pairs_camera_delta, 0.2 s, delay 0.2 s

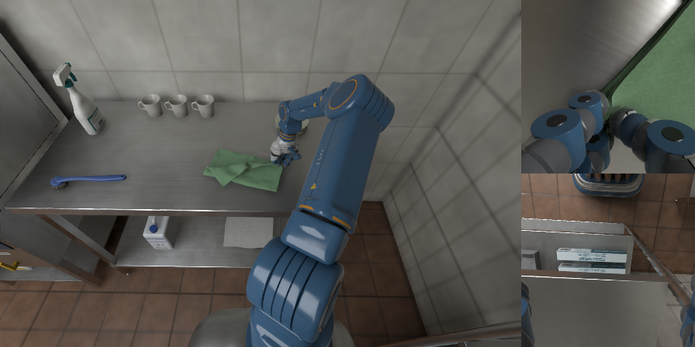R 399 385 377, 0 62 79, 2 -79 62, 115, tips 0 -72 116, 15 70 117, -15 70 117. L 79 -49 925, -9 66 75, -88 30 -37, 0, tips 0 13 117, 15 -9 120, -16 -6 119. Camera 1635, 0 -62 -79

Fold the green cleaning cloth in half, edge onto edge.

R: position x=+0 y=+0 z=+0 | L: position x=+11 y=-11 z=-3 grip=+37 thumb thumb_x=+0 thumb_y=+18 thumb_z=+0 index index_x=+0 index_y=-19 index_z=-2 middle middle_x=+1 middle_y=-23 middle_z=-2
